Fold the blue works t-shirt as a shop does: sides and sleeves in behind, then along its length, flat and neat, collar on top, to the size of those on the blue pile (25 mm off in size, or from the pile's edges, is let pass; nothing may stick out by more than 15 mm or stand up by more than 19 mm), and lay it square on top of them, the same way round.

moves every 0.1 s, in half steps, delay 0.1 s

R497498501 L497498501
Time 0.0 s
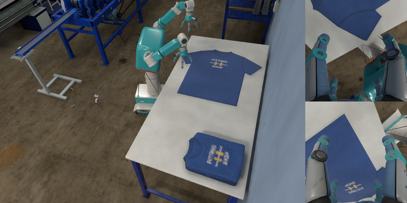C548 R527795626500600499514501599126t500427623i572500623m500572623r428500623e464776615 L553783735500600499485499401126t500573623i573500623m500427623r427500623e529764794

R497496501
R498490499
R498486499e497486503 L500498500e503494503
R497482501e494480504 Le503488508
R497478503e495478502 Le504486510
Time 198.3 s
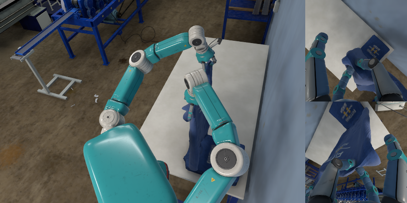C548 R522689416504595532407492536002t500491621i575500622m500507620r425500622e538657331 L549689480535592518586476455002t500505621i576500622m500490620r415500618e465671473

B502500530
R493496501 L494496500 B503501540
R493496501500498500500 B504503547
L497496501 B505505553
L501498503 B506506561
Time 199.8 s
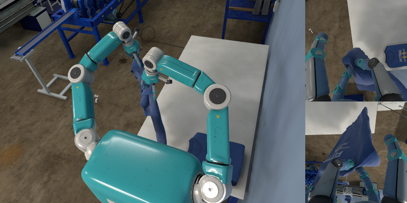C548 R472689449482595527406492466001t500492621i575500622m500507620r425500622e540657393 L451689514515592536594475522002t500505621i576500622m500490620r415500618e394671456

Lm500519488 B501535522
B501537520
L500494494 B500538516
B500539507
Lt500486491
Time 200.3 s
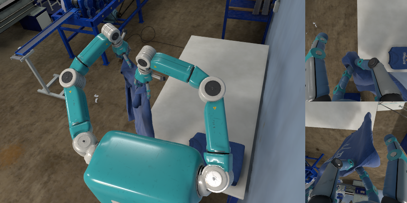C548 R465689451479595525410492458001t500492621i575500622m500506620r425500622e537657402 L439689514512592537592475530002t500505621i576500622m500490620r415500618e385671449

hold
hold
hold
hold
hold
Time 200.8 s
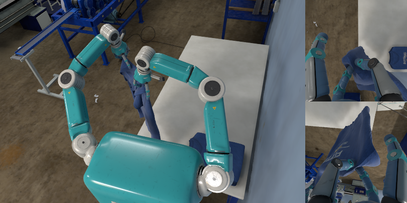C548 R464689451479595525410491457001t500492621i575500622m500506620r425500622e536657402 L436689513512592538592476532002t500505621i576500622m500490621r415500618e384671447

R500496496 Lt500486490
hold
hold
B500500500
hold
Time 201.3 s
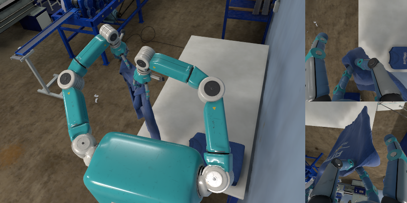C548 R464689450479595525410491457001t500492621i575500622m500506620r425500622e536657403 L436689513512592538592476532002t500505621i576500622m500490621r415500618e383671447

hold
R503494497500502500500 L510496497500502500500
R511498505 L515500506
L506498500
R494496493 L490494492
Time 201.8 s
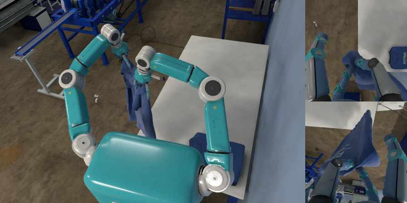C548 R465689451479595525410491457001t500492621i575500622m500506620r425500622e536657403 L438689514511592537592476531002t500505621i576500622m500490621r415500618e384671447

R487496488 L485492489
R491496494502498501500 L490496494
L500498500500498500500
L501498503
hold
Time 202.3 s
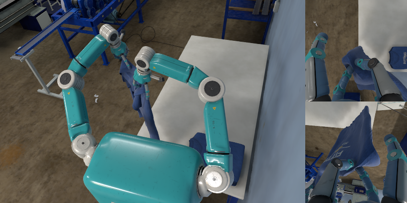C548 R464689450479594525410491457001t500492621i575500622m500506620r425500622e536657403 L436689513511592538592476532002t500505621i576500622m500490621r415500618e383671447

L496494494
hold
hold
R501498498
hold
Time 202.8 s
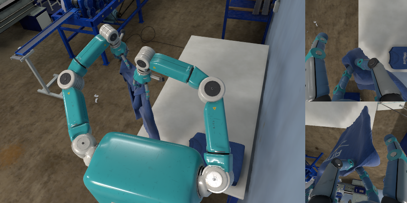C548 R463689450479594525410491457001t500492621i575500622m500506620r425500622e536657403 L436689513511592538592476532002t500505621i576500622m500490621r415500618e383671447

hold
hold
hold
hold
hold
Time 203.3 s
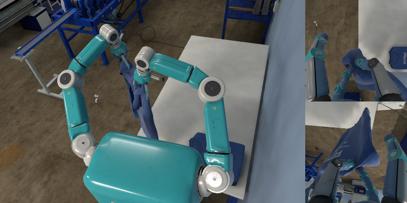C548 R463689450479594525410491457001t500492621i575500622m500506620r425500622e536657403 L436689513511592538592476532002t500505621i576500622m500490621r415500618e383671447

L499496497
hold
hold
hold
hold
